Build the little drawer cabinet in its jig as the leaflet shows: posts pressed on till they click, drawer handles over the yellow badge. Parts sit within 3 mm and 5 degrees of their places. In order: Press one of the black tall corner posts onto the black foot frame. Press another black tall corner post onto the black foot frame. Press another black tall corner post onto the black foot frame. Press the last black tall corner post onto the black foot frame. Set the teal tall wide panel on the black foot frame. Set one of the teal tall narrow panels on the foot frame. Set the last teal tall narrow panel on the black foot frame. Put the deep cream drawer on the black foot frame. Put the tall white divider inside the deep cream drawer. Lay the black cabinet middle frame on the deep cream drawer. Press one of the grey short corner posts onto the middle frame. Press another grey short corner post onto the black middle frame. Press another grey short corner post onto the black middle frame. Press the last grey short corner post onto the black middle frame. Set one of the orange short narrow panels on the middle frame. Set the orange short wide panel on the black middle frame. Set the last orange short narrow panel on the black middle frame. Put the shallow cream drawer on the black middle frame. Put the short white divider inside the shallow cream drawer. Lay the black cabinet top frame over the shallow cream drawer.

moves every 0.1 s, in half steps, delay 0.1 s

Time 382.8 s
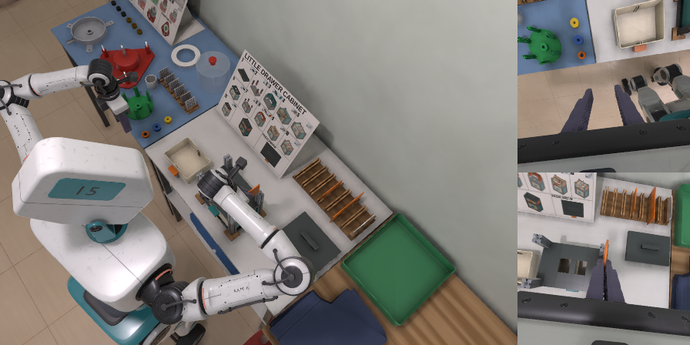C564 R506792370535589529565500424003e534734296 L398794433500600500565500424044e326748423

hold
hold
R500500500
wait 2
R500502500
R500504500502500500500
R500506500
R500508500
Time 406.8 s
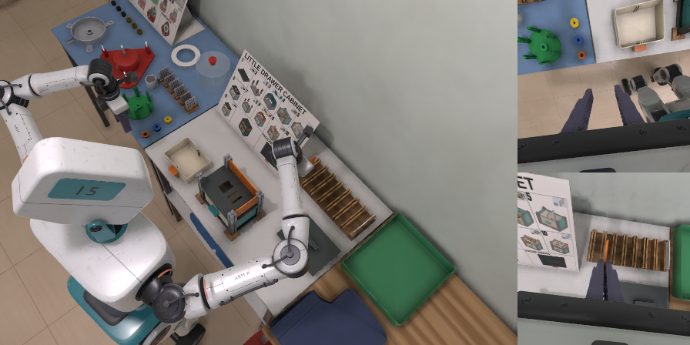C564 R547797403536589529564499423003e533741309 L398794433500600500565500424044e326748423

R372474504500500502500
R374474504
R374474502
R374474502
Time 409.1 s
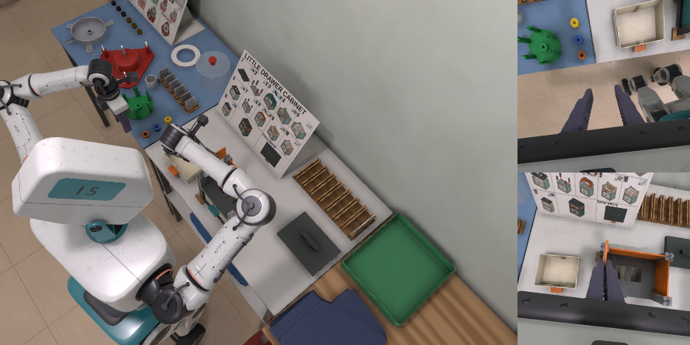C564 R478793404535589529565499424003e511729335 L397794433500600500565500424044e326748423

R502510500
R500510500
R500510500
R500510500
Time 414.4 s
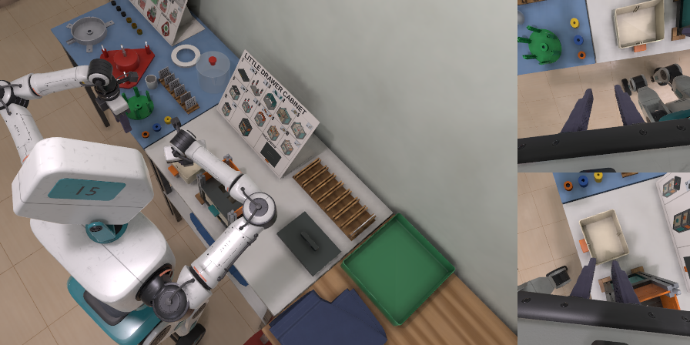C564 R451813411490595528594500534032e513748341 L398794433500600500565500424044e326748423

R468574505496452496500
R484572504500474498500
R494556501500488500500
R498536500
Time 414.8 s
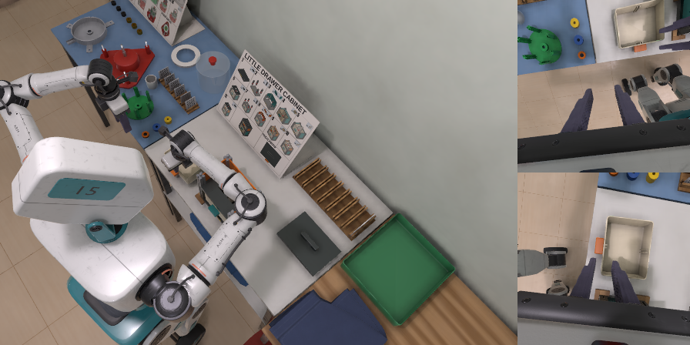C564 R443829412483597519574500567032e508758346 L397794433500600500565500424044e326748423

R500518500
hold
hold
hold
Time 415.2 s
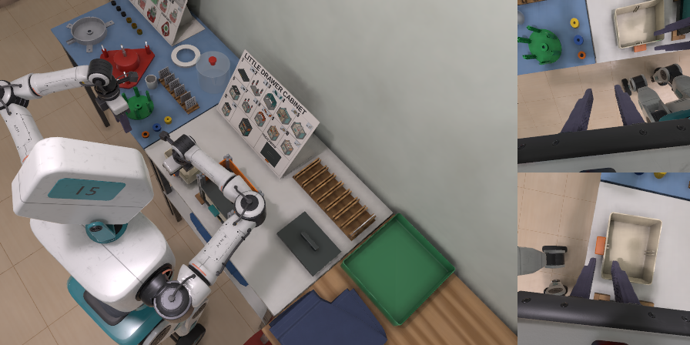C564 R443834412482597519573500568032e508761346 L398794433500600500565500424044e326748423

hold
R500508500
R500516502
R500526502
R500534500502502498500
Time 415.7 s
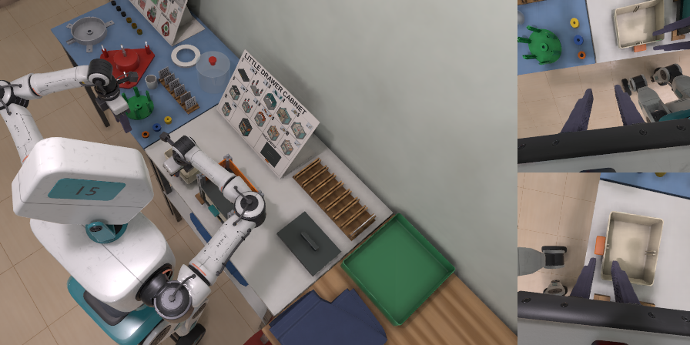C564 R443837412482597519573500568032e508762346 L398794433500600500565500424044e326748423

R500538500
R500538500500500500500
R500530500
R500520500
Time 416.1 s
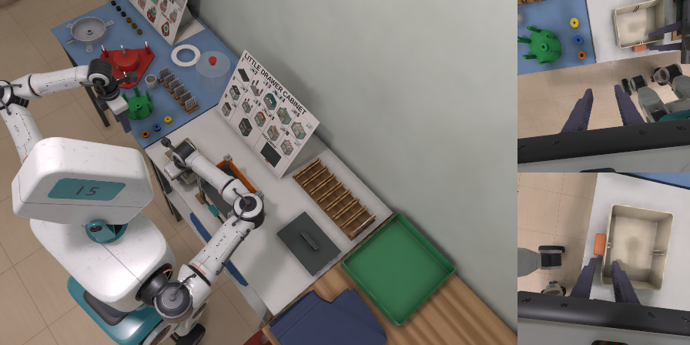C564 R443846412483597519574500568032e507767347 L398794433500600500565500424044e326748423

hold
hold
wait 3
R500500500500500500468
hold
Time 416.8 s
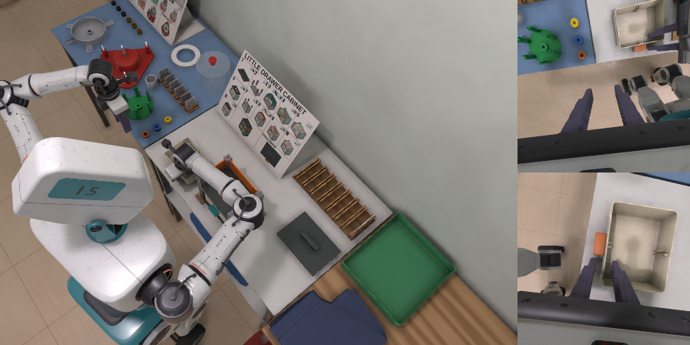C564 R443847412483597519574500568032e507767347 L398794433500600500565500424044e326748423

hold
hold
hold
hold
hold
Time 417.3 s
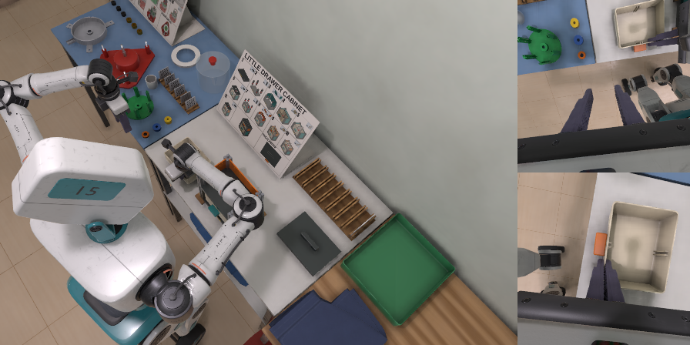C564 R443847412483597519574500568002e507767347 L398794433500600500565500424044e326748423

hold
R500486500
R500468500
R500440502
R500414500
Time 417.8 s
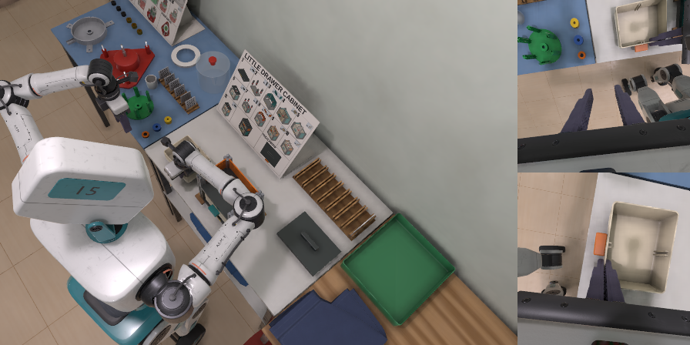C564 R443842412483597519574500568002e507766347 L398794433500600500565500424044e326748423

R500392500e502438498
R500380500e501432494
R500374500
R500376498
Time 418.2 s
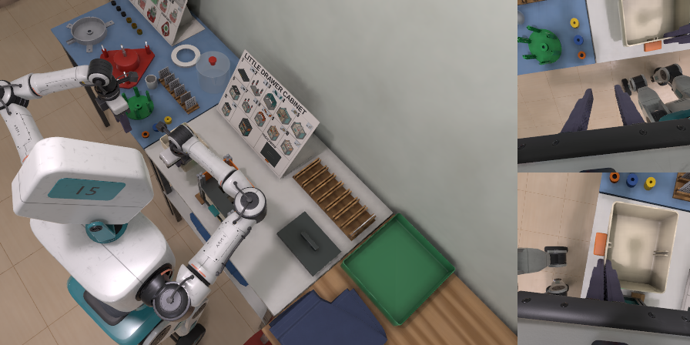C564 R443814412483597519574500568002e508750345 L398794433500600500565500424044e326748423

R507388491
R518404480
R542426458
R564448436500502500500
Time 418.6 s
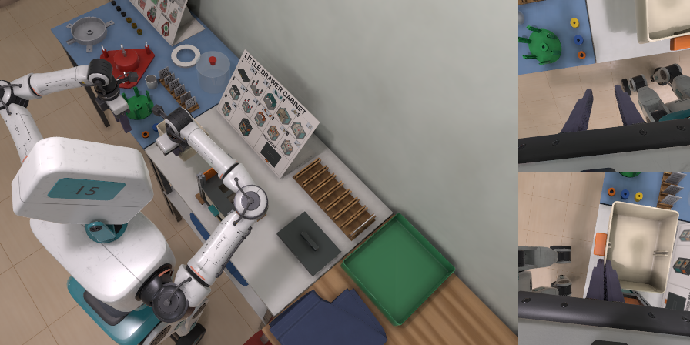C564 R446794408483597519574499568002e508741343 L397794433500600500565500424044e326748423

R579468420500504500500
R584482412
R585488407498502500500
R585490407498502500500
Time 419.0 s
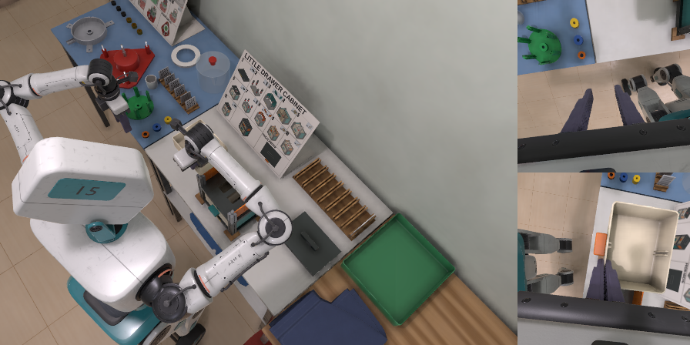C564 R466787388483596520575499566002e527739321 L398794433500600500565500424044e326748423

R582496412498502500500
R576504418498502500500e541516400
R558520438498502500500e528518417
R540536458
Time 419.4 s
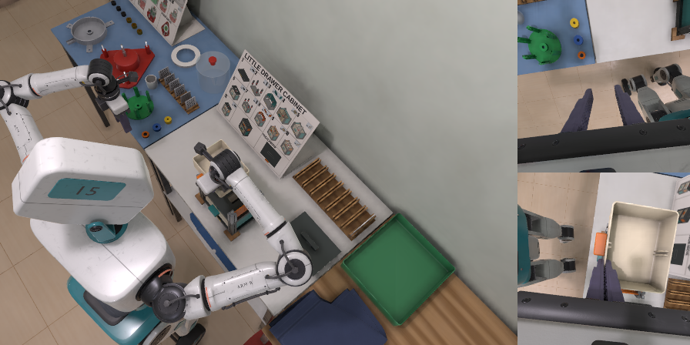C564 R481787372483596521576500565002e535742303 L398794433500600500565500424044e326748423

R520538480
R505530493
R500516498
R500504500
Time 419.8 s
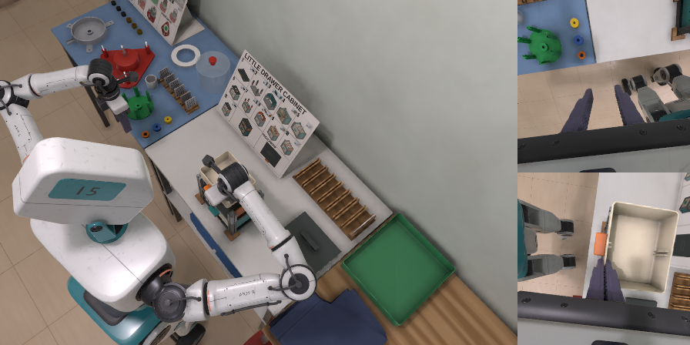C564 R484794368483597519576500565002e538747295 L398794433500600500565500424044e326748423

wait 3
R500500502
R502502502502502500500
R502506502
R502508500
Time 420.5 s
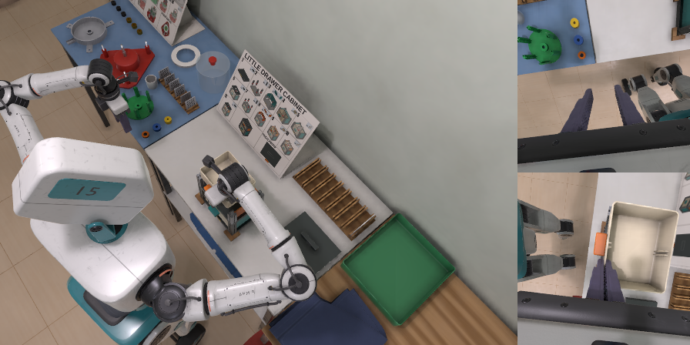C564 R485794368483597520577500564002e538747295 L398794433500600500565500424044e326748423

R500508500
R500508500
R500508500
R500508500
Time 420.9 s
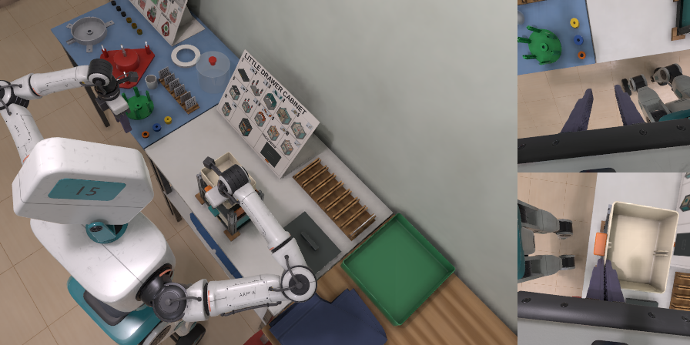C564 R485796368483597520577500564002e538748295 L398794433500600500565500424044e326748423

R500508500
R500510500
R500510500
R500508500
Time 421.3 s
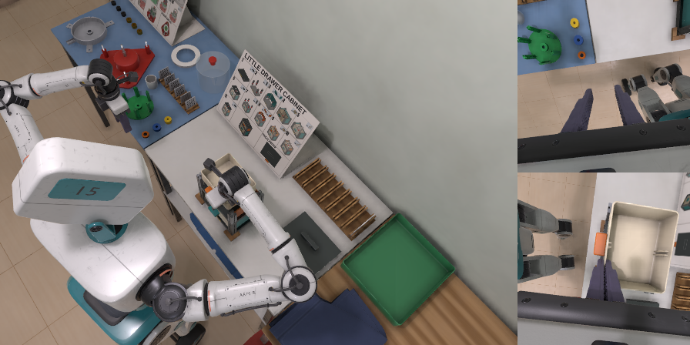C564 R485798368484597520577500564002e539749295 L398794433500600500565500424044e326748423

R500508500
R500508500
R500508500
R500508502
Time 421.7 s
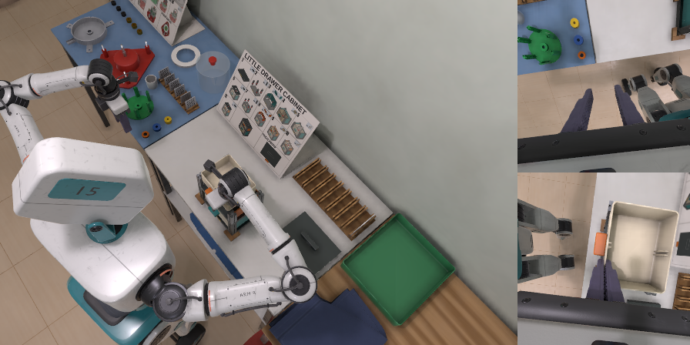C564 R485801368483597520577500564002e539750295 L398794433500600500565500424044e326748423

R500506502
hold
hold
R500500498
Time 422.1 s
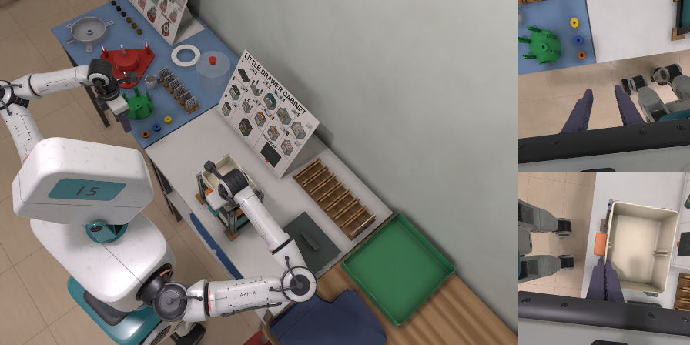C564 R485802368484597520577500564002e539751295 L398794433500600500565500424044e326748423

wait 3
R500504500
R500510500
R500520500
R500528500
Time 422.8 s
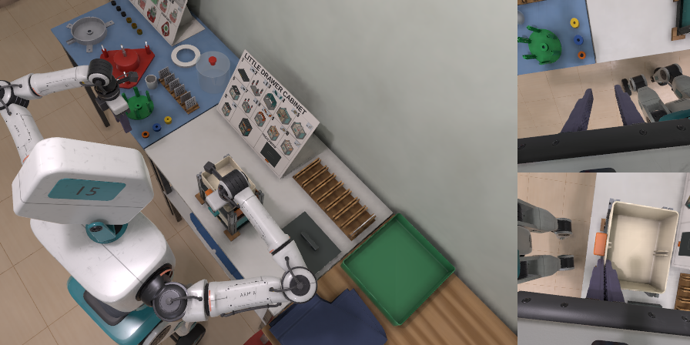C564 R485803368483597520577500564002e539752294 L398794433500600500565500424044e326748423

R500532500
R500532500
R500530502
R502528502
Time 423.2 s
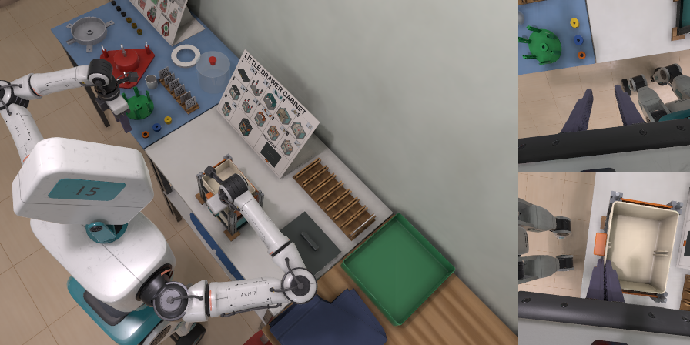C564 R485810368483597520577500564002e539755294 L398794433500600500565500424044e326748423

R502520502
R502510502
R502506502
R500504502
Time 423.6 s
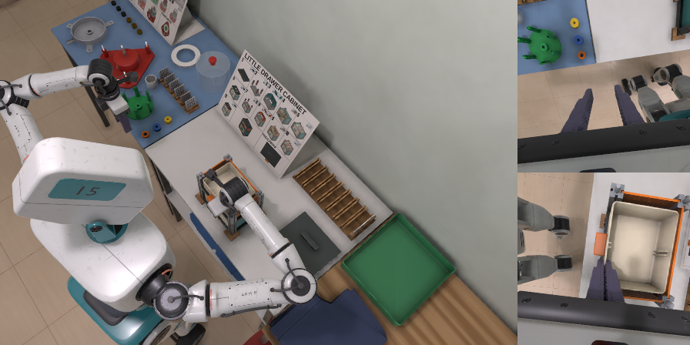C564 R485815369483597520577500564002e540757294 L398794433500600500565500424044e326748423

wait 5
R500504500500500500530
R500502500
hold
hold
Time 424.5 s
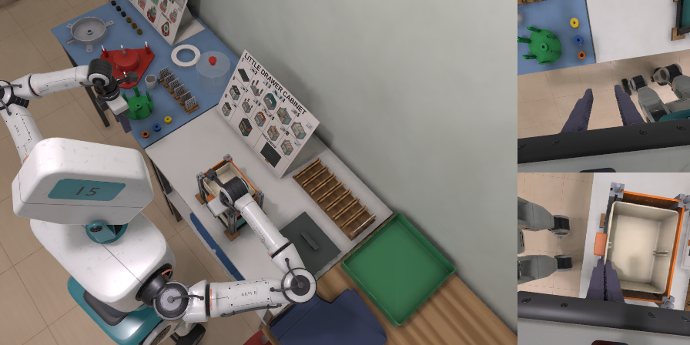C564 R485815369484597520577500564002e540757294 L397794433500600500565500424044e326748423

hold
R500498500
R500484500
R502468500
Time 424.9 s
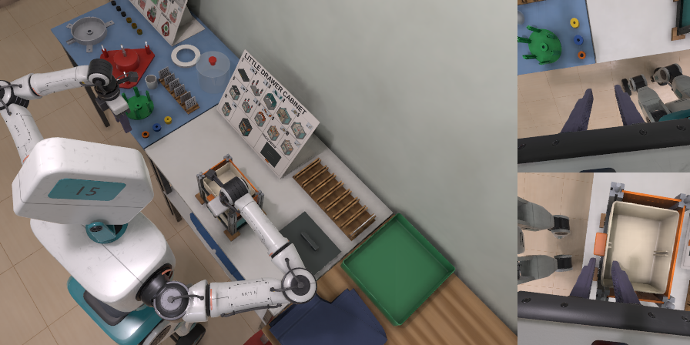C564 R485815369484597520577500564032e539757294 L397794433500600500565500424044e326748423

R506448499500502500500e498470498
R516434500500506500500e499464490
R544448502502516502500
R575472503502526502500
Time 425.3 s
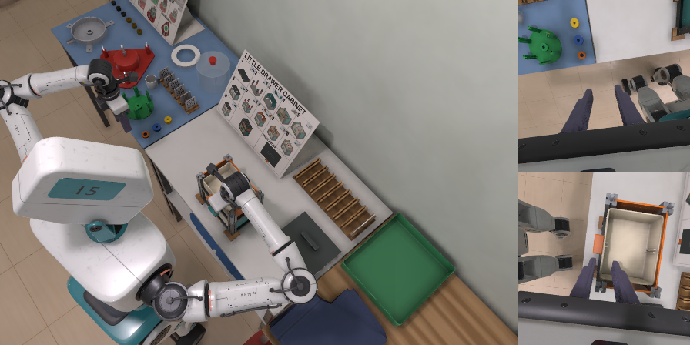C564 R487805369484597521578500562032e539752293 L398794433500600500565500424044e326748423

R605496502504536502500
R625510504506544501500
R633518503506548503500
R635520503506548501500
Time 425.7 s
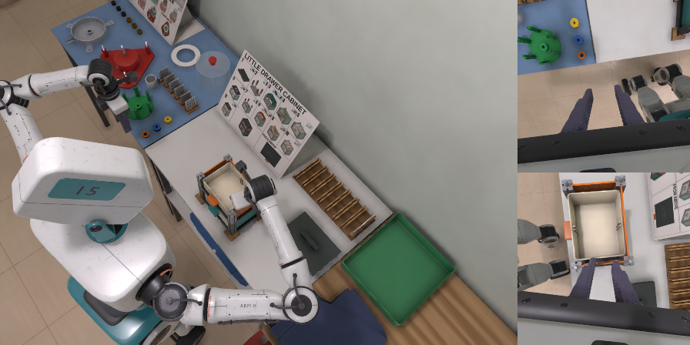C564 R509802370489595528592499540032e540754281 L397794433500600500565500424044e326748423

R637520501506548499500
R637518501506548499500e497508474
R637518503506548499500e499504486
R637518503506548497500e500504496
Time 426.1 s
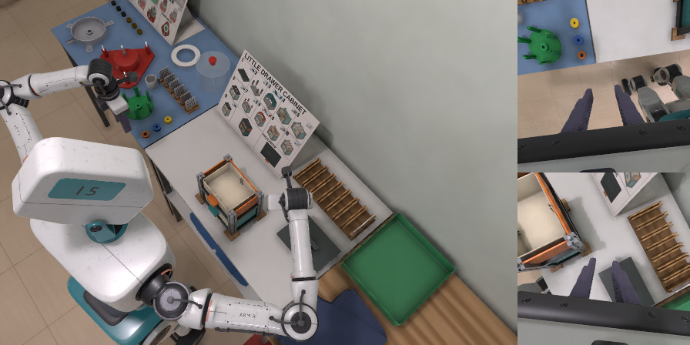C564 R543807370500594535600501499032e540757273 L398794433500600500565500424044e326748423

R637520501506548495500e500504502
R637518503508548495500
R637518503508548495500
R637520501506546495500
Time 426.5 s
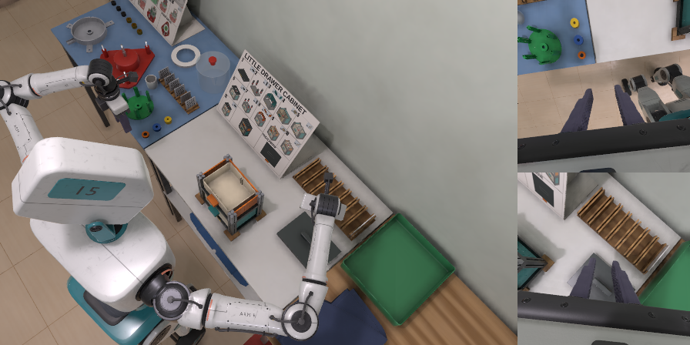C564 R573811370514592536593500464032e540758276 L397794433500600500565500424044e326748423

R637520501506546495500
R635522501505548493500
R621536500505542493500
R599552502503534494500
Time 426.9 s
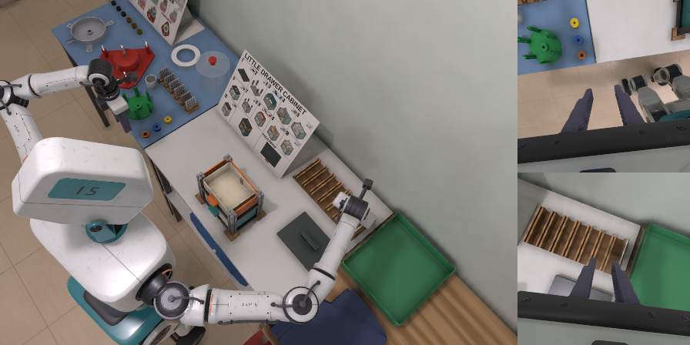C564 R600815369526591533577500437032e540760285 L398794433500600500565500424044e326748423

R564568502501524494500
R531572505502512496500
R511556505
R503536506
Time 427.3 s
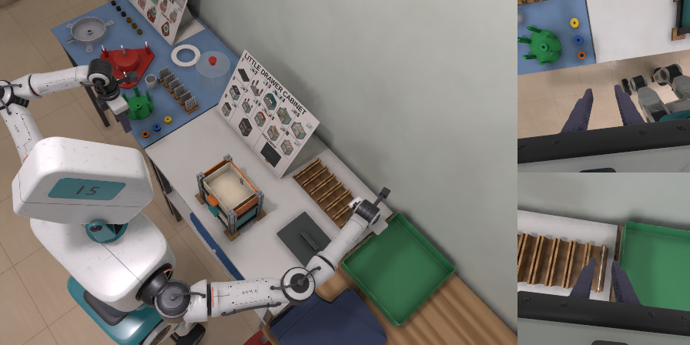C564 R615829369534590528564500423032e539766296 L398794433500600500565500424044e326748423

R500518502
R498506502
hold
hold
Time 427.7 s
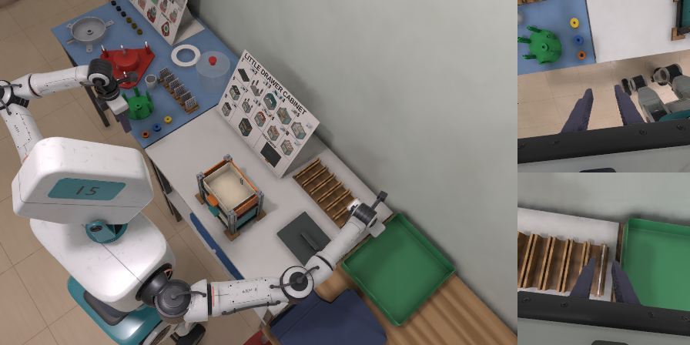C564 R615834369535589529564500423032e539768297 L398794433500600500565500424044e326748423

hold
R498508500
R496518500
R498528500
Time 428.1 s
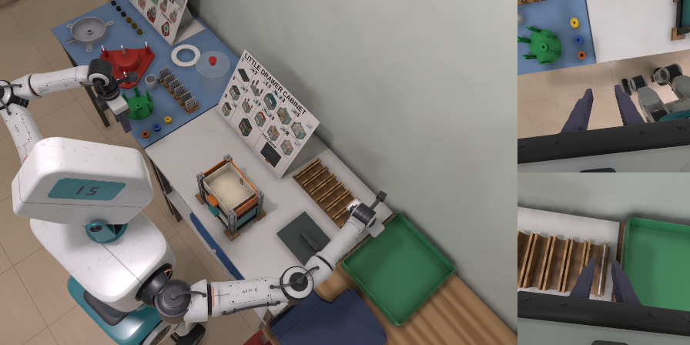C564 R615836370535589529564500423032e539768297 L397794433500600500565500424044e326748423

R500534502
R500530502
R498522502
R498510500
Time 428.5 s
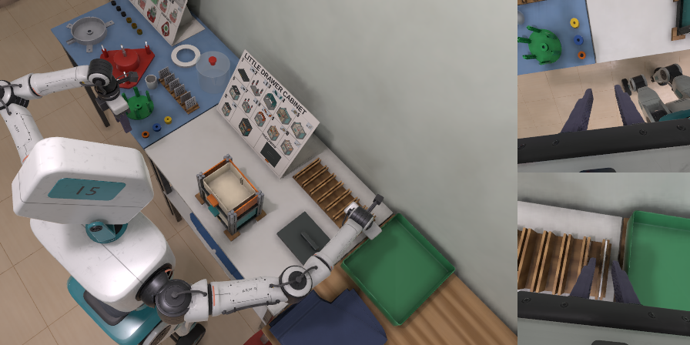C564 R615842370535589529564500423032e538771298 L398794433500600500565500424044e326748423

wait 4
R500500500500500500468
hold
hold
hold
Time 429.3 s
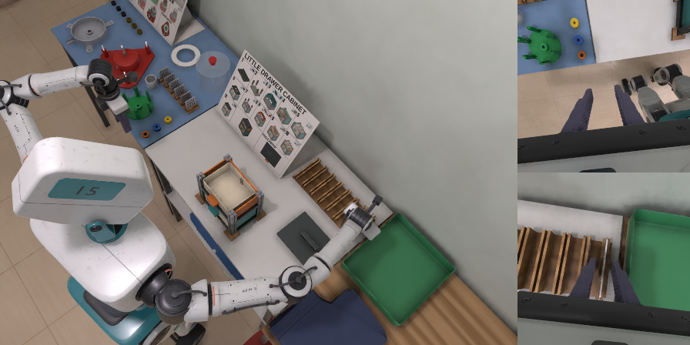C564 R614843370535589529564500423032e538772298 L398794433500600500565500424044e326748423

hold
hold
hold
hold
R500484500
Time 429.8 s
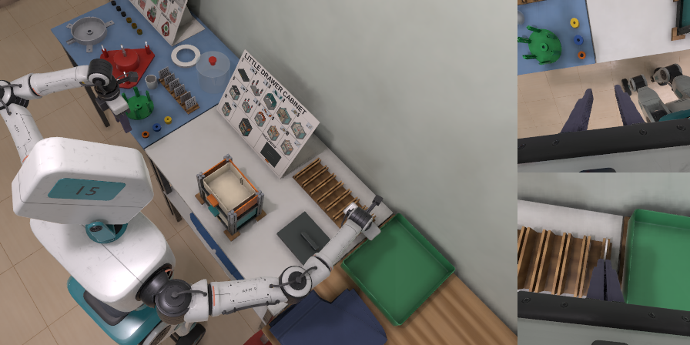C564 R614843370535589529564500423002e538772298 L398794433500600500565500424044e326748423

R500464500
R500432500
R502406500
R500384500
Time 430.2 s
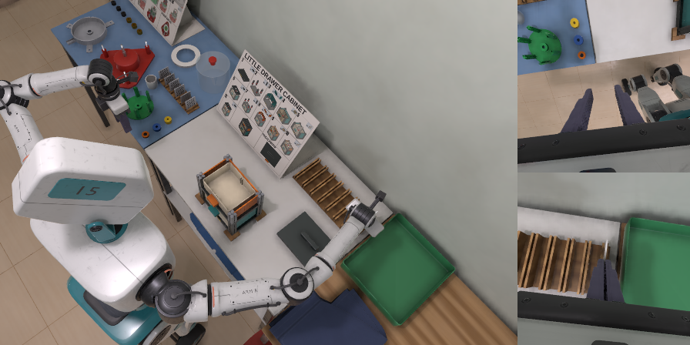C564 R615832370535589529564500423002e539768296 L398794433500600500565500424044e326748423

R498374500
R488378501
R472392505
R439418510e499460466
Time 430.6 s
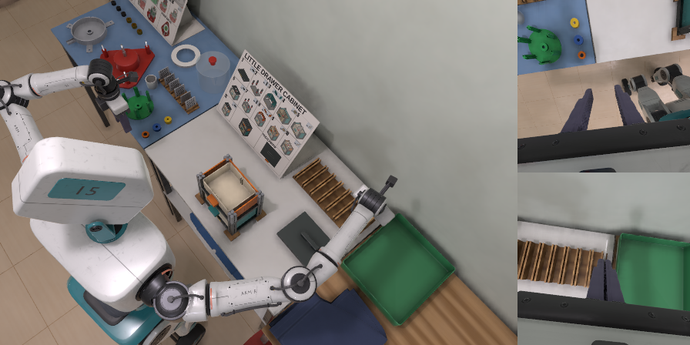C564 R612802370535589529564500423002e539755295 L397794433500600500565500424044e326748423

R407444513
R383466515
R371480519500500502500
R367490519
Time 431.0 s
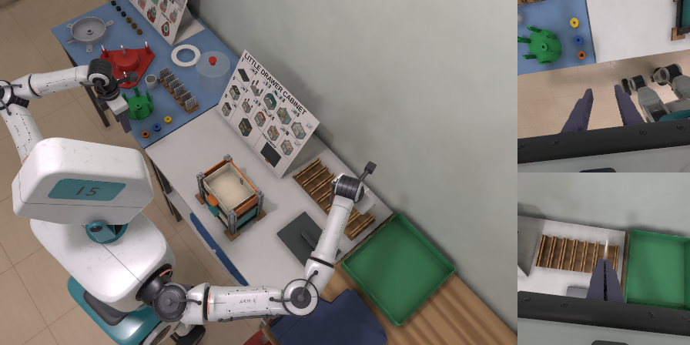C564 R587793373536589529564499423002e540750284 L398794433500600500565500424044e326748423

R367490519
R367488519
R365488521
R365488521e495476531
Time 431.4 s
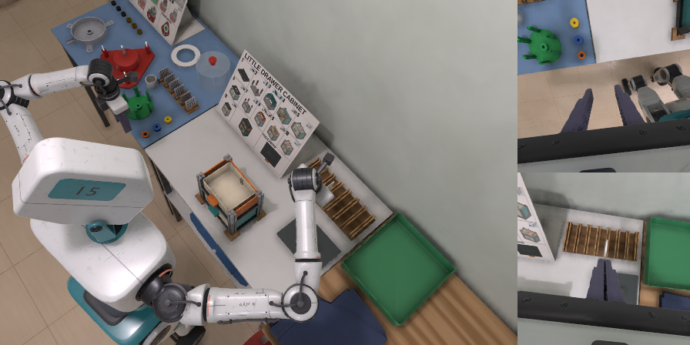C564 R558790377536589529564500423002e539748285 L398794433500600500565500424044e326748423

R365488519
R365490519
R365490519
R367488521
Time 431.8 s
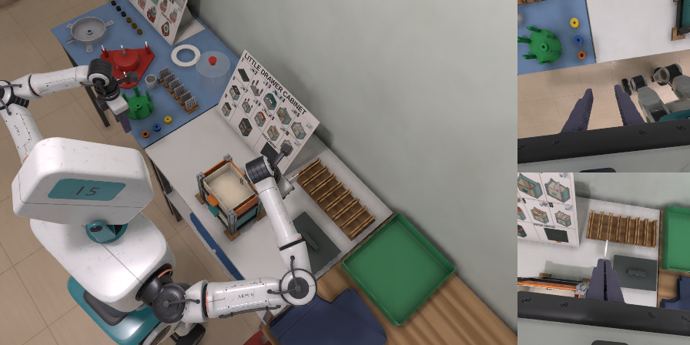C564 R533788381536589529564500423002e538744292 L398794433500600500565500424044e326748423

R367488521
R369492519e464464582
R379498516
R403516513
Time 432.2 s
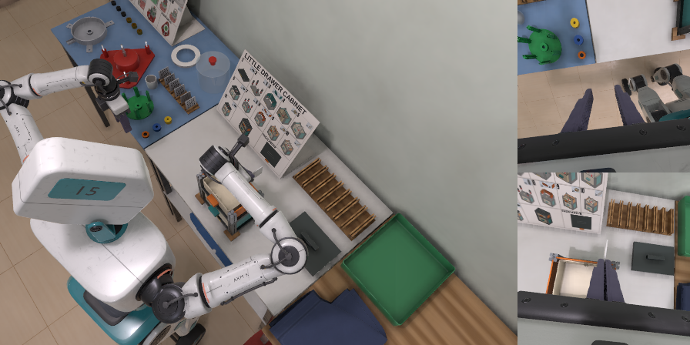C564 R501785385536589529564499423002e530736313 L397794433500600500565500424044e326748423

R431534511500500502500
R464538505
R490532501
R498518500
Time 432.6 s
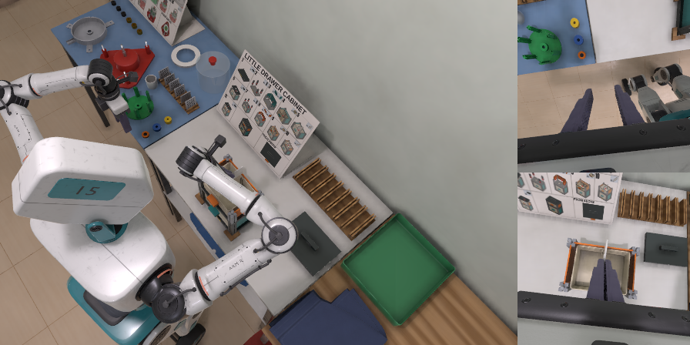C564 R491793386535589529564500423002e526737321 L397794433500600500565500424044e326748423

hold
R500500500
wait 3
R502502500
R502506500
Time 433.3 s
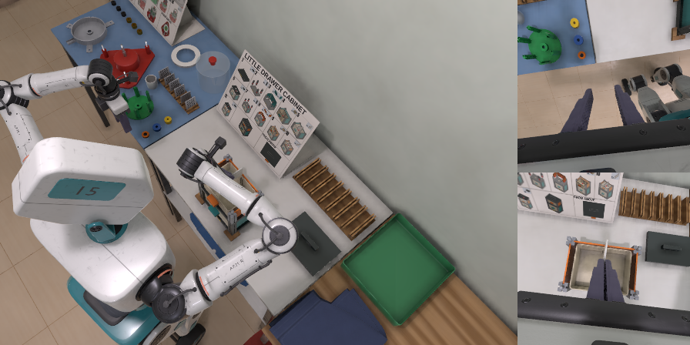C564 R491793386535589529564500423002e527738320 L397794433500600500565500424044e326748423

R500510500
R500512500
R500512500
R500510498
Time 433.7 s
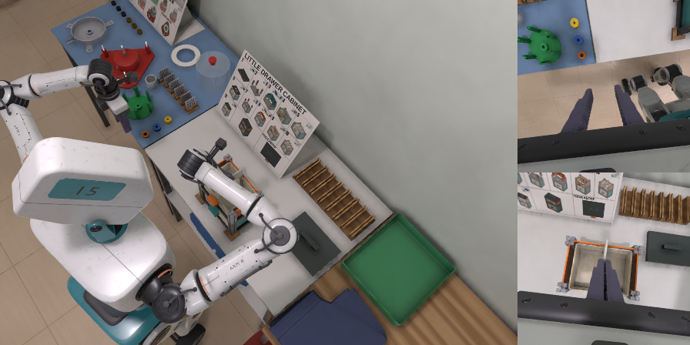C564 R491795386535589529564500423002e527739321 L398794433500600500565500424044e326748423

R500510498
R500512500
R500512502
R498510502
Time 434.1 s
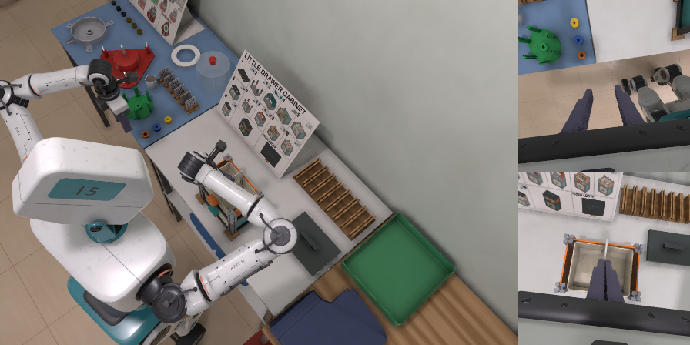C564 R491798386535589529564500423002e527740321 L397794433500600500565500424044e326748423

R498510500
R500512498
R500512500
R500508500
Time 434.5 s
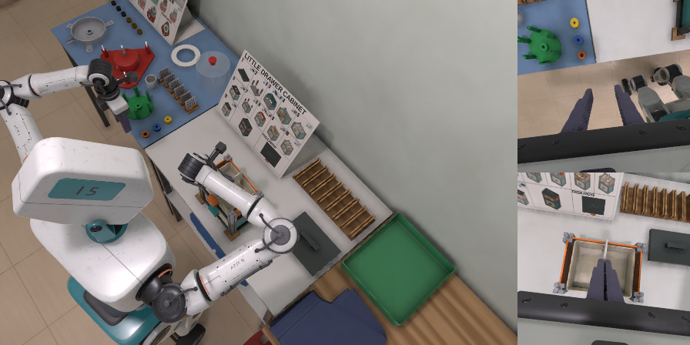C564 R491800386535589529564500423002e527741321 L397794433500600500565500424044e326748423

hold
hold
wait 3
R500504500
R500510500
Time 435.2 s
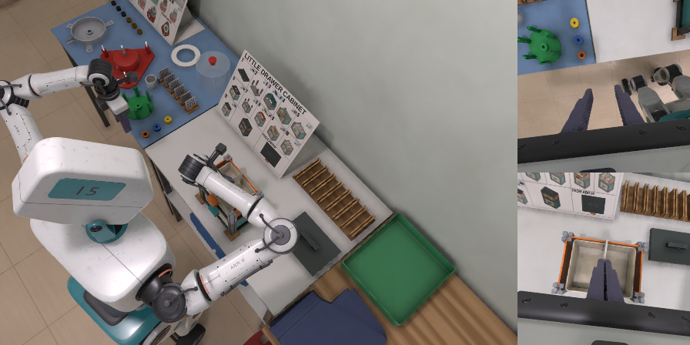C564 R491801386535589529564500423002e528742321 L398794433500600500565500424044e326748423

R500516500
R500522500
R500526500
R500528500
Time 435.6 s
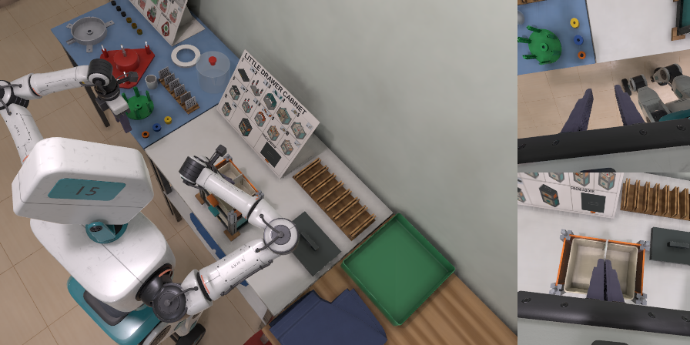C564 R491805386535589529564500423002e528744322 L397794433500600500565500424044e326748423

R500526500
R500522500
R500516500
R500510500
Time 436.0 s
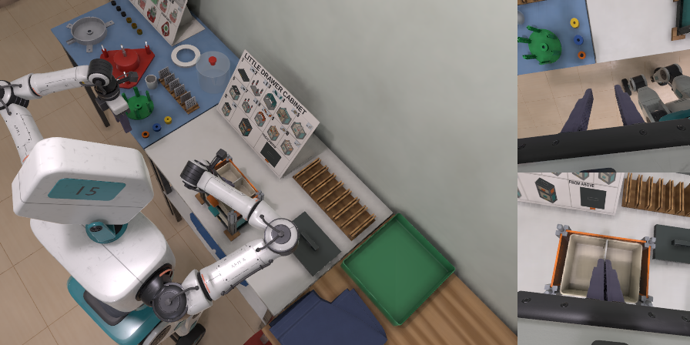C564 R491811386535589529564500423002e528747322 L398794433500600500565500424044e326748423

R500508500
R500506500
hold
hold
